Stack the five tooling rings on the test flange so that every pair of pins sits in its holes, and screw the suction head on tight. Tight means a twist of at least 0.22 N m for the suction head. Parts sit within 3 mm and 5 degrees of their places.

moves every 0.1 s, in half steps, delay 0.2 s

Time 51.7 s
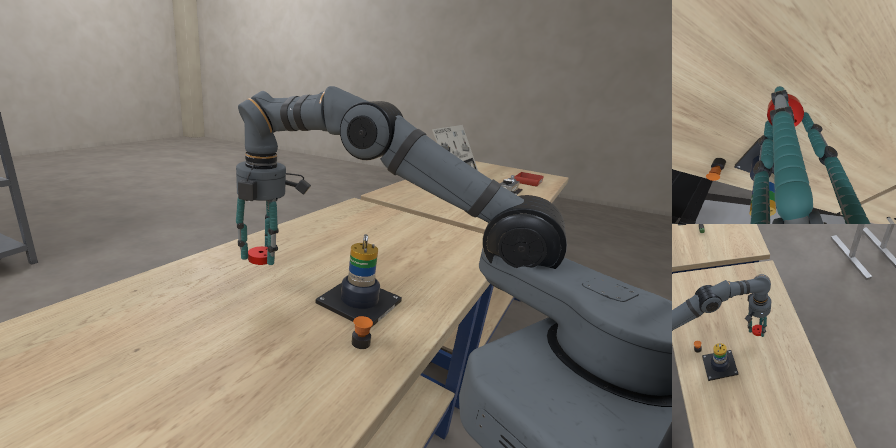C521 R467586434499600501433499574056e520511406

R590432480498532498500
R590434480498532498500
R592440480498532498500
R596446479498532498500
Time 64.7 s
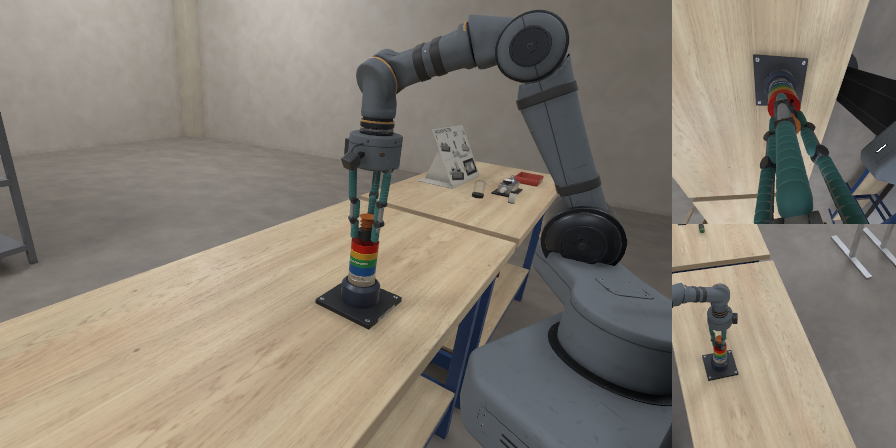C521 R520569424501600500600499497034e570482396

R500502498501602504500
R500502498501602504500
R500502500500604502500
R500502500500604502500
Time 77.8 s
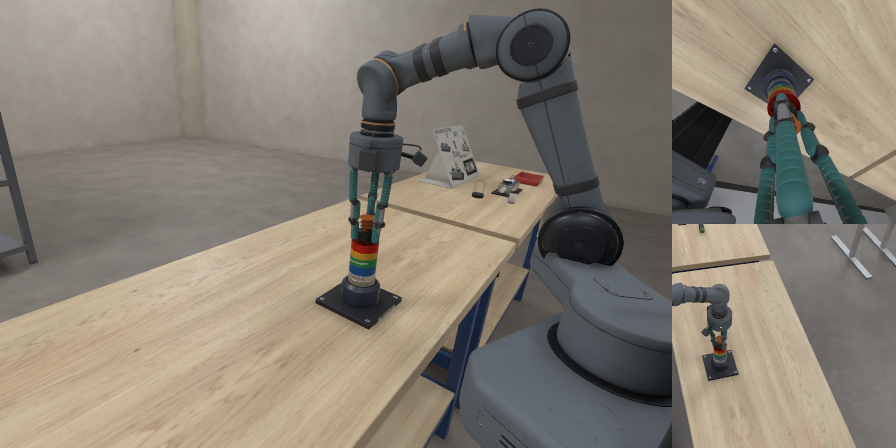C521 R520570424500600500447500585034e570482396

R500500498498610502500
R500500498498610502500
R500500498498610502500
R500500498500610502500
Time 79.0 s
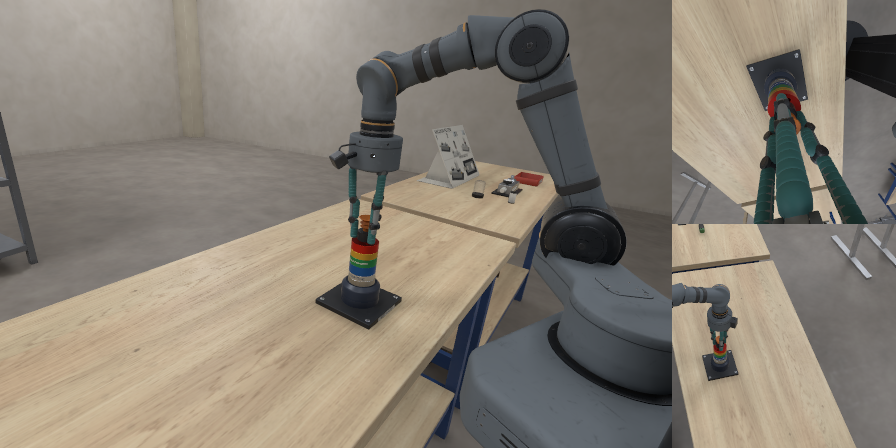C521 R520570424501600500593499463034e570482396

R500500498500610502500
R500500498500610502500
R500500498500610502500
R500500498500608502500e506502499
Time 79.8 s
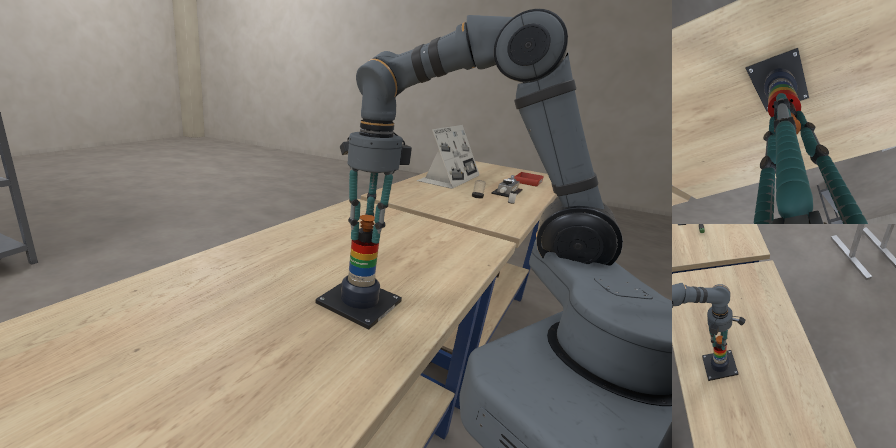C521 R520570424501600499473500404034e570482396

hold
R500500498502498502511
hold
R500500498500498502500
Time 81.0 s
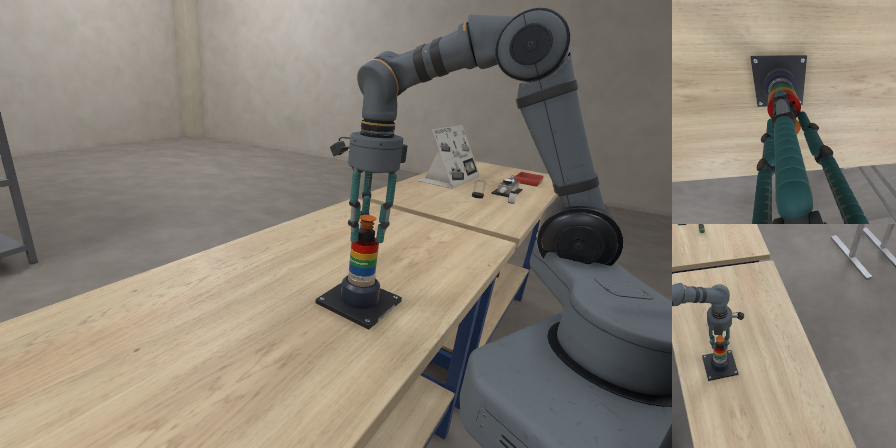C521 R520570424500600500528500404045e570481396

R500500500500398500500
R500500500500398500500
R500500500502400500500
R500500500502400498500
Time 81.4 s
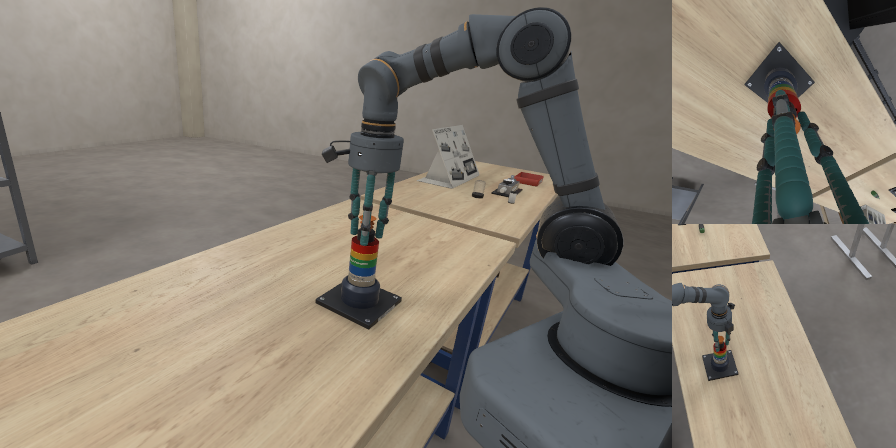C521 R520570424500600500587500451045e570481396

R500500500500398498500
R500500500500398500500
R500500500500398500500
R500500500502398500500
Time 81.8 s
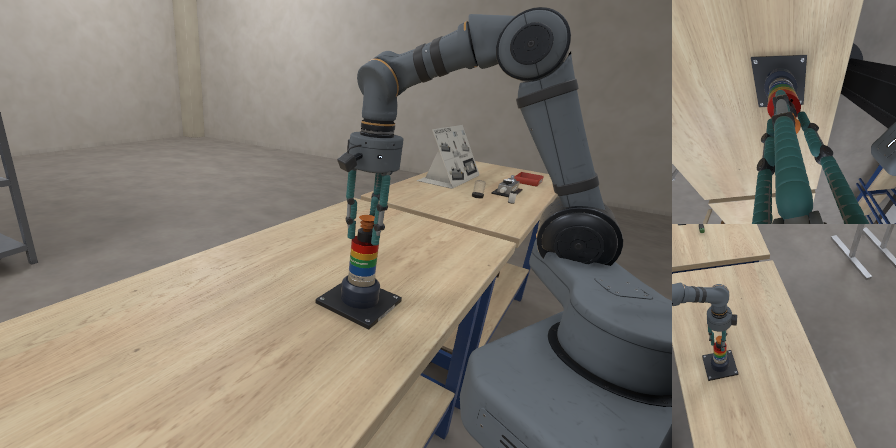C521 R520570424500600500597500526045e570481396

R500500500502398500500
R500500500500398498500
R500500502500398498500e501506504
R500500500500400500500
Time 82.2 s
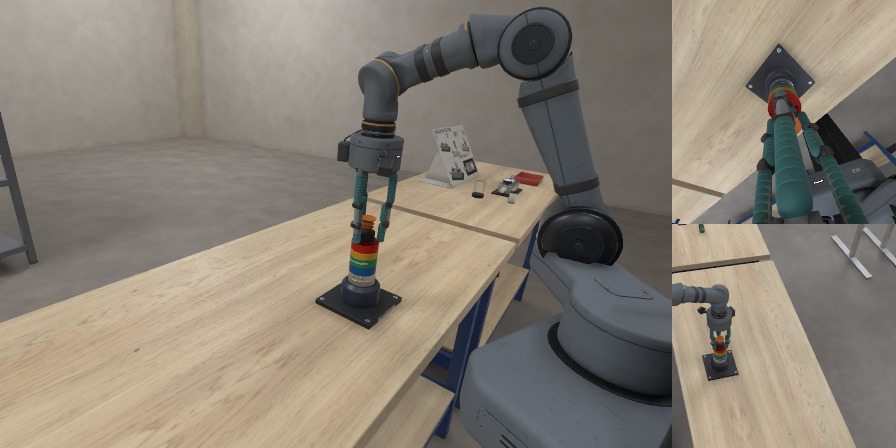C521 R520570424500600500551500586045e570481396

R500500500500400500500
R500500500502398500500
R498502500502398500500
R500500500502398498500
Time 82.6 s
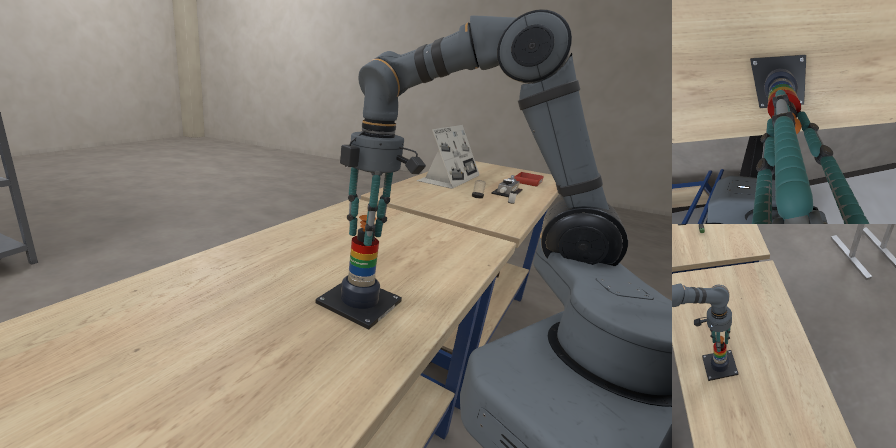C521 R520570424500600500477500597045e571482396

R500500500500398498500
R500500500500398500500
R500500500502398500500
R500500500502402500500
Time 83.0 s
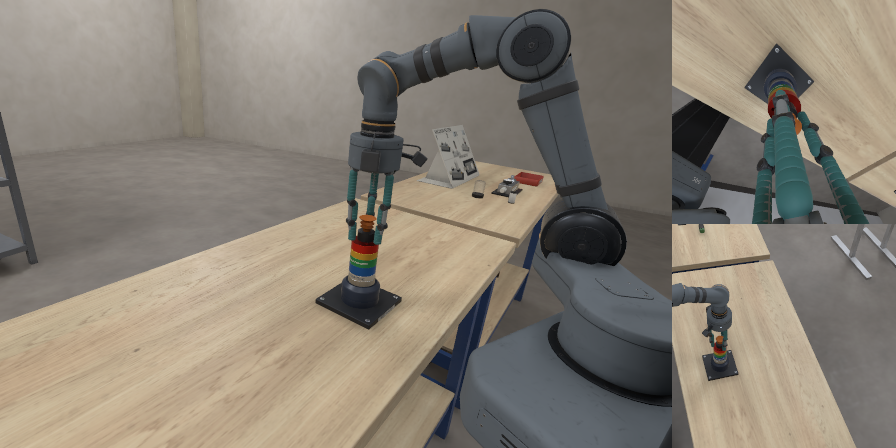C521 R520570424500600500415500553045e570482396

R500500500500434498500
R500500500500474498500
hold
R500500500500500500479
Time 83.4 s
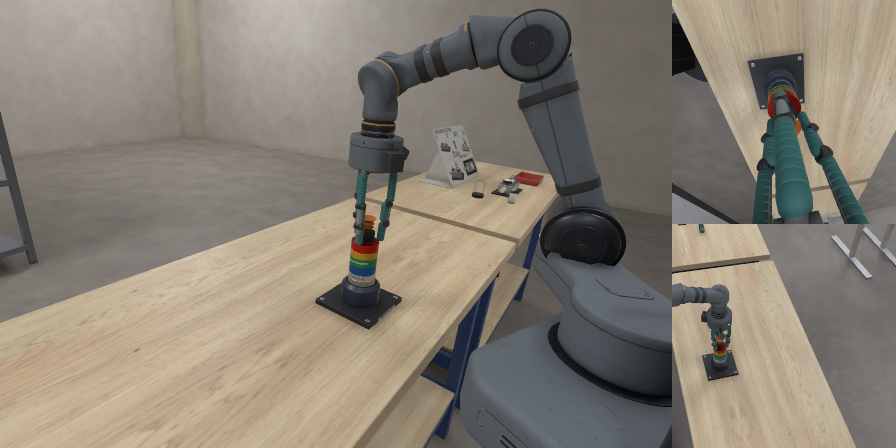C521 R520570424500600500400500498045e570482396

R500500500
hold
hold
hold
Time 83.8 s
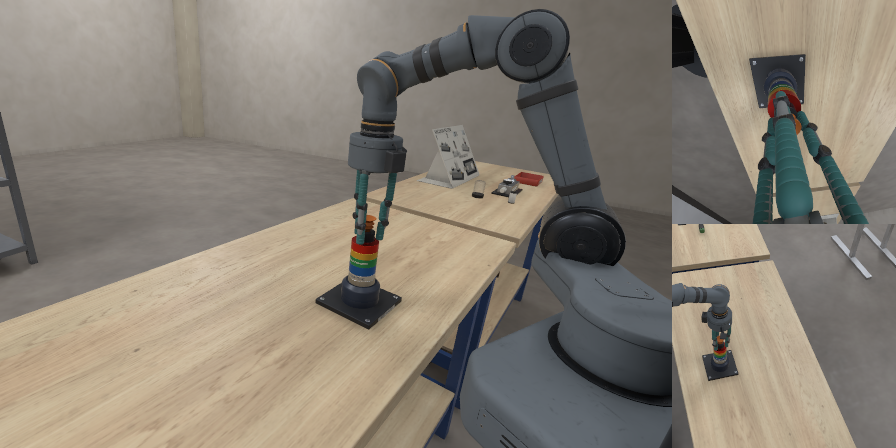C521 R520570424500600500400500497036e570482396

hold
R500500498500504502500
R500500498500538502500
R500500498500582502500
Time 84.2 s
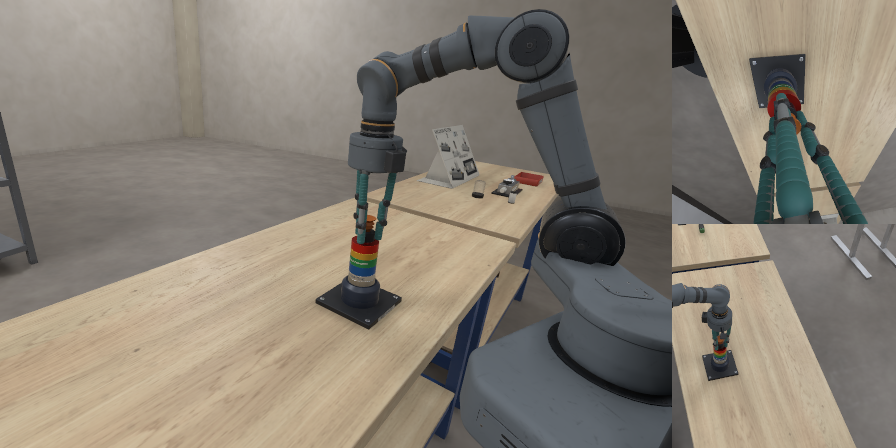C521 R520570424500600500400500497034e570482396

R500500500500604502500e504504501
R500500500500610502500
R500500500500610502500
R500500498500610502500
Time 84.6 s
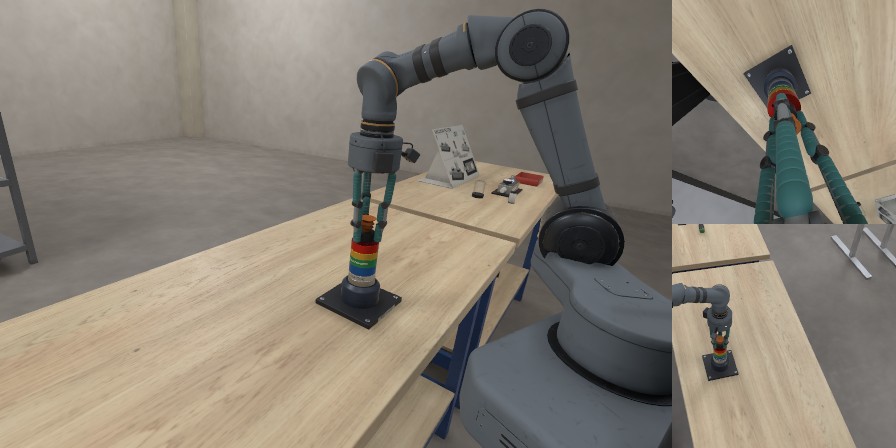C521 R520570424501600500417500555034e570482397

R500500498500610502500
R500500498500610502500
R500500498500610502500
R500500498500610502500
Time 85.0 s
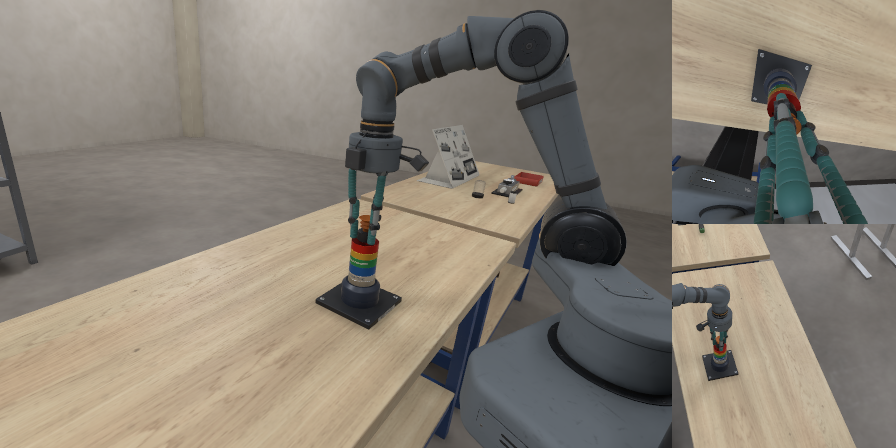C521 R520570424501600500485500599034e570482396

R500500498501612504500
R500500498501612504500e508504501
R500500498500610502500
R500500498500610502500
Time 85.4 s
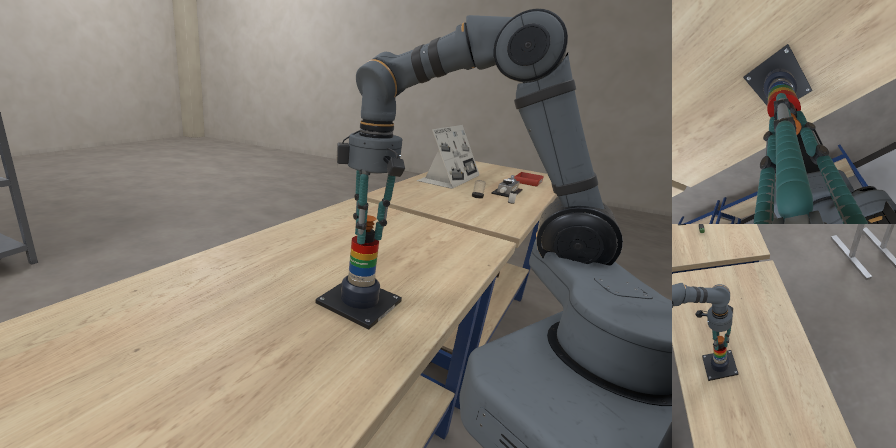C521 R520570424501600500564500577034e570482396

R500500498500610502500
R500500498500610502500
R500500498500610502500
R500500498500610502500
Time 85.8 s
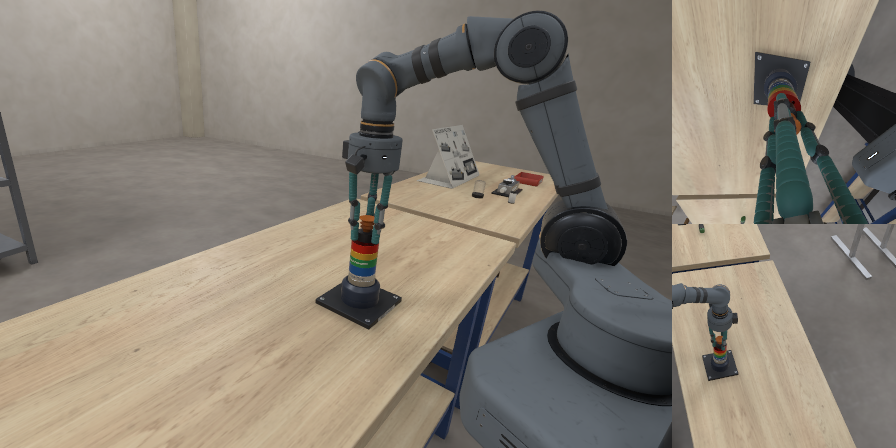C521 R520570424501600500600499505034e570482397

R500500498500610502500
R500500498500610502500
R500500498500610502500
R500500498500610502500
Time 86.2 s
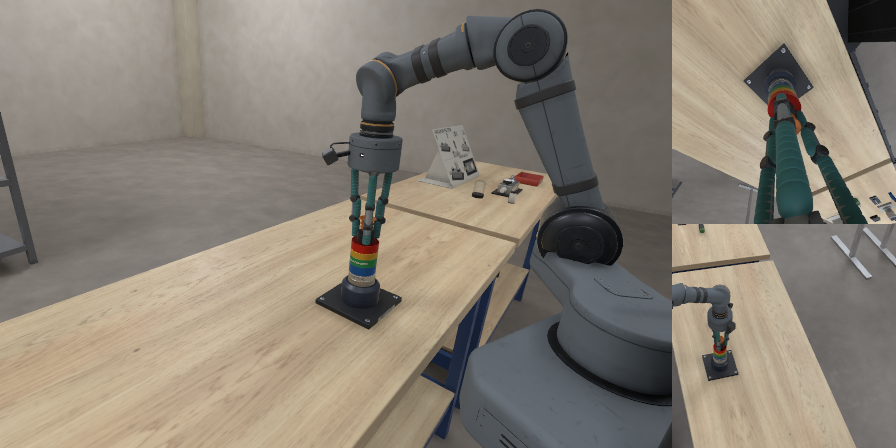C521 R520570424501600499571499429034e570482396

R500500498500610502500e506502499
R500500498500608502500
R500500498500574502500
hold
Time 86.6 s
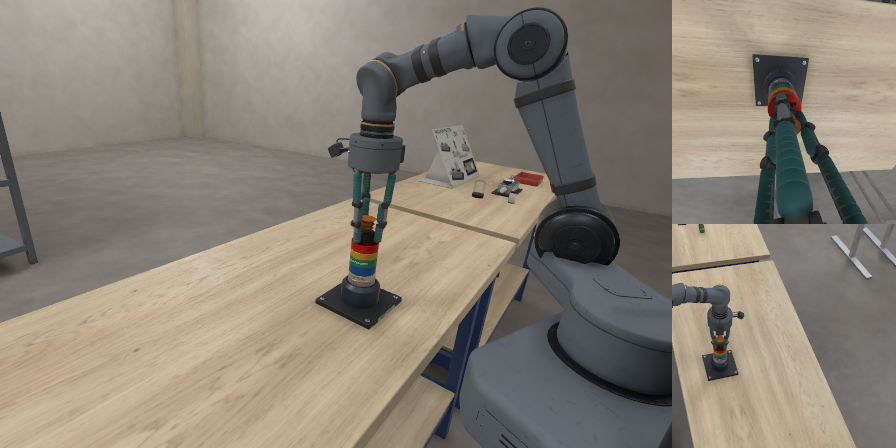C521 R520570424501600499495499400034e570482396

R500500498502504502500
hold
hold
R500500498500500502510
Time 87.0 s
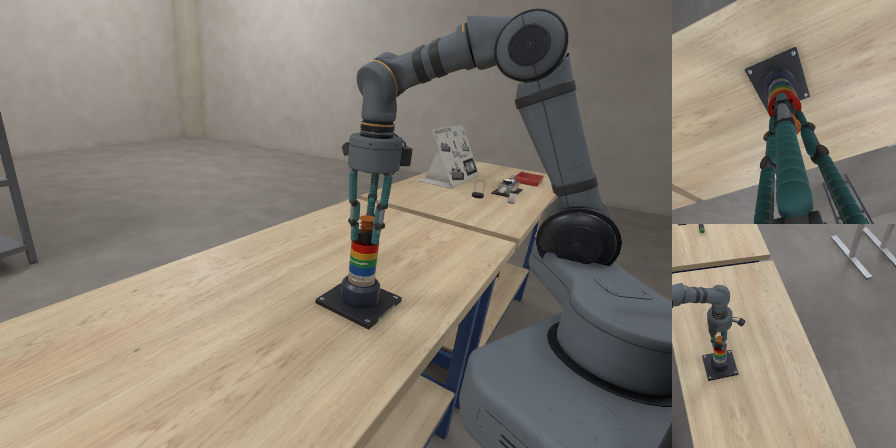C521 R520570424500600500473500404034e570482396

hold
R500500500
hold
R500500502500496500500
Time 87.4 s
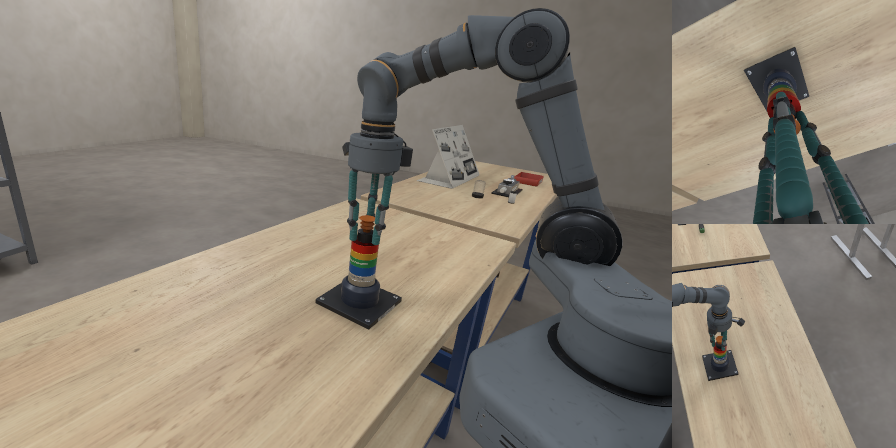C521 R520570424500600500473500404044e570482396

R500500502502464500500
R500500500502424500500
R500500500500402498500
R500500500500396498500
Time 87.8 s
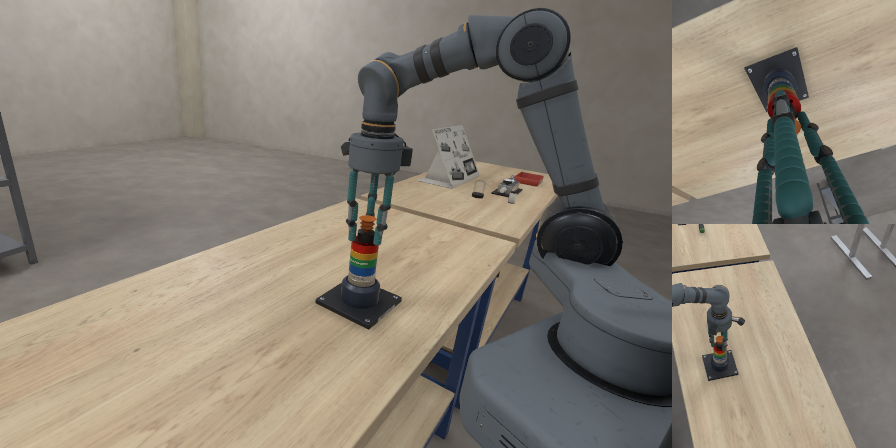C521 R520570424500600500491500400044e570482396

R498500500500396500500
R500500500500396500500
R500500500502396500500
R500500500502396500500
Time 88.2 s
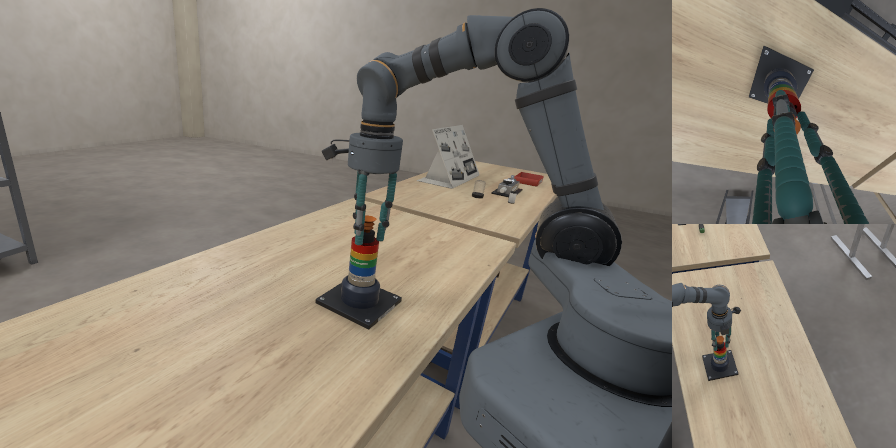C521 R520570424500600500564500423044e570482396

R500500500500396500500
R500500500500398500500
R500500502500398500500
R500500500500396498500
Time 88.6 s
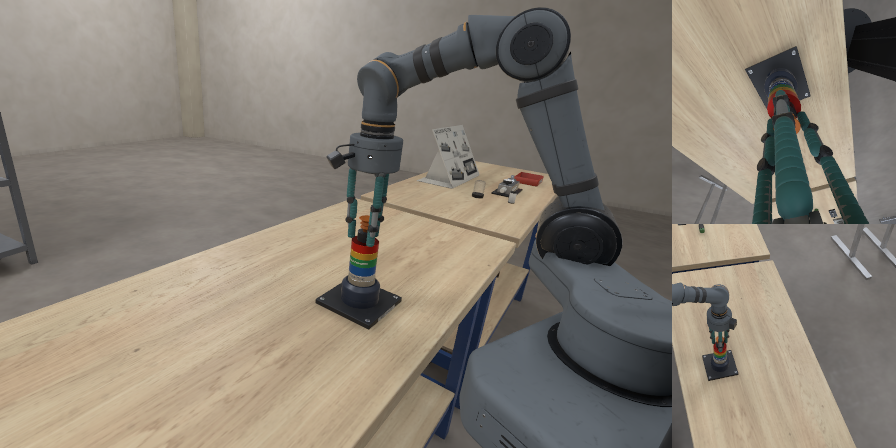C521 R520570424500600500600500492044e570482396

R500500500502396498500
R500500500502396500500
R500500500500398500500
R500500500500398500500
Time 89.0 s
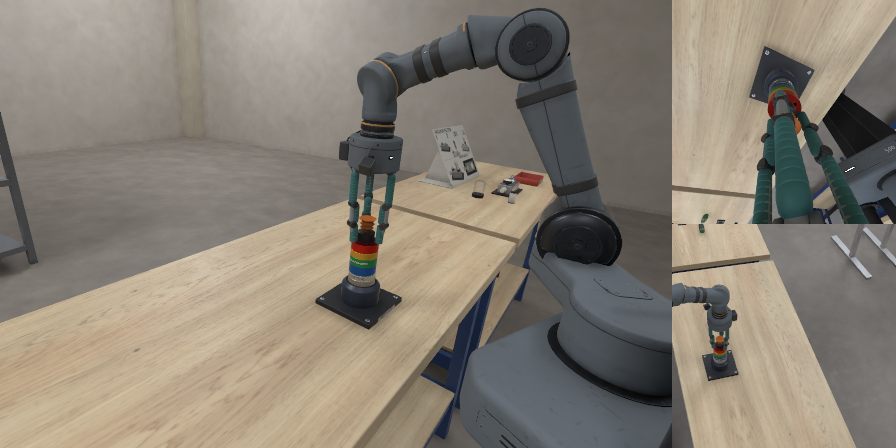C521 R520570424500600500576500565044e570481396

R500500500500396498500e503506504
R500500500502396498500
R502500500500396500500
R500500500500396500500
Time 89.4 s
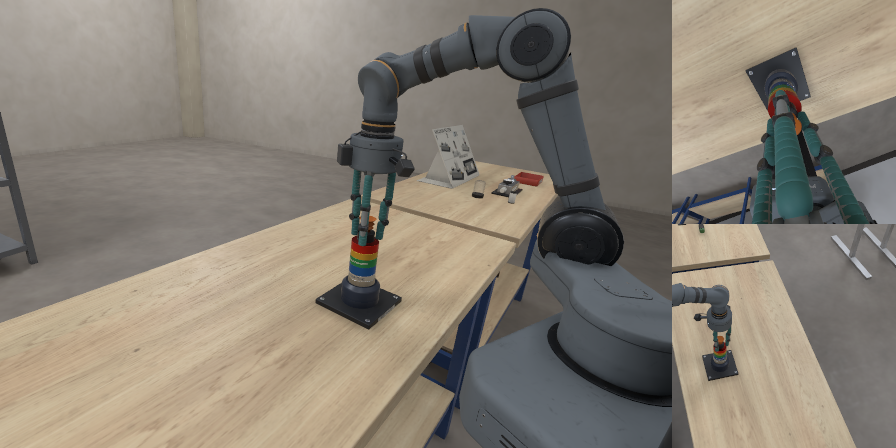C521 R520570424500600500508500600044e570482396

R500500500502398500500
R500500500502398498500
R500500500500396498500
R498500500500396500500
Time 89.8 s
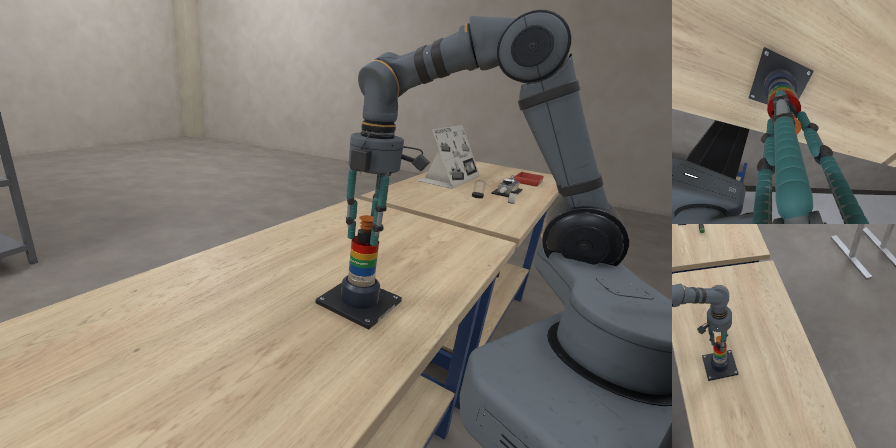C521 R520570424500600500436499577044e571482396

R500500500500396500500
R502500500502400500500
R500500500502432500500
hold
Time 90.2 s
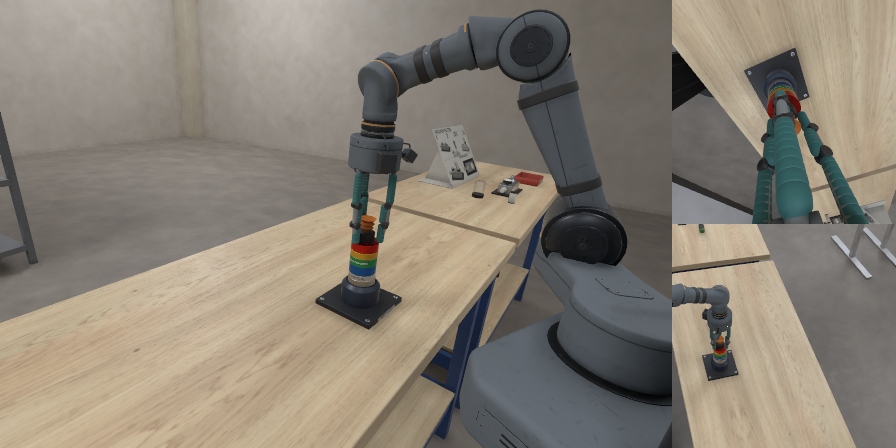C521 R520570424500600500400500509044e571482396

R500500500500496500500
R500500500500500500479
hold
hold
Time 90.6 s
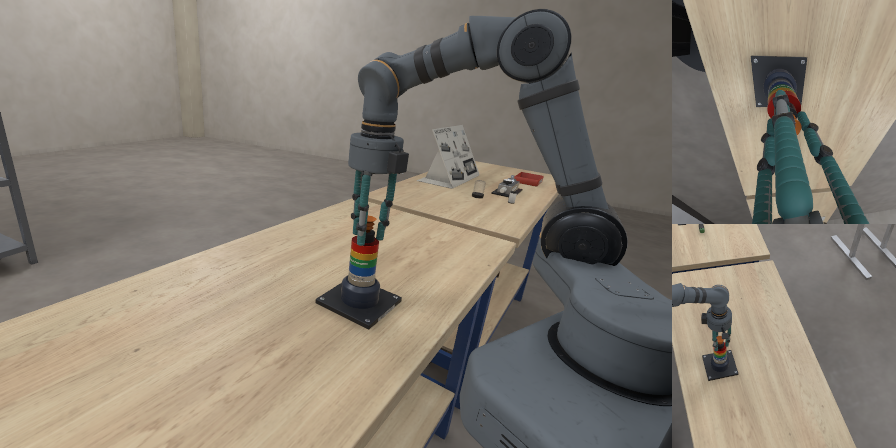C521 R520570424500600500401500487044e571482396

hold
hold
hold
R500500500500502500500
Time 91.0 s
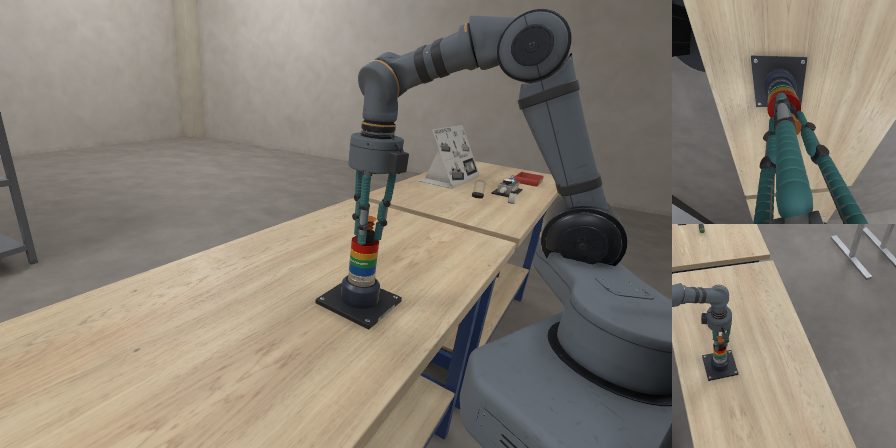C521 R520570424500600500401500488035e571482396

R500500500500534500500
R500500500498576500500
R500500500498596500500
R500500500498600500500e499506504
